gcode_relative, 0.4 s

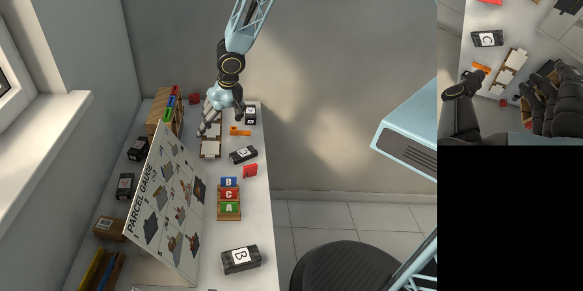R 660 248 195, 21 -7 -98, 30 95 0, 94, tips 0 -66 180, 30 98 175, 0 51 180, -30 32 187. Base. Camera 18 814 840, 57 -48 -67, -65 -76 0

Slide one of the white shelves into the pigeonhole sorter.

G91 G1 X7.6 Y14.7 Z-40.8 A-1.1 B-2.5 C-10.3 S75.7
M100 (thumb) 0.0 11.4 -1.9
M100 (middle) 0.0 -1.9 -0.6
M100 (ring) 0.0 -22.2 -7.0
